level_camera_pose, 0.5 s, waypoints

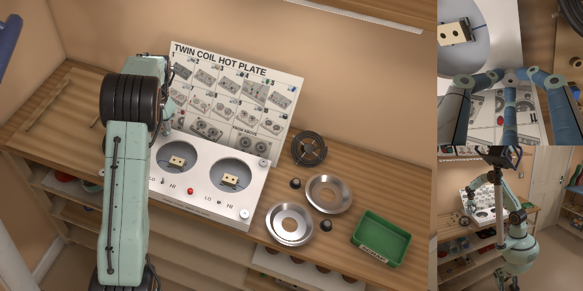R -133 954 772, 0 100 0, -50 0 86, 21, tips 0 -18 147, 17 9 147, -16 9 146. Base. Camera 1030, 4 80 60, 100 -5 0
R467738443500600500450500586021t500500500i500500500m500500500 B500500500

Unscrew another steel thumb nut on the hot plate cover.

R467738443500600500401500488007t500518491i480486487m520490488
